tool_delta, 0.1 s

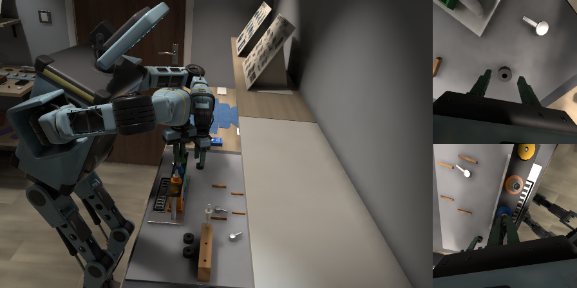R -82 635 1072, 0 100 1, -87 1 -49, 9. L -10 777 1310, 0 100 -1, -39 1 92, 57. Base. Camera 831, 4 47 88, 100 -8 0

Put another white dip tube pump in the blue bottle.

R500500505500500500491 L500500500 B500500500
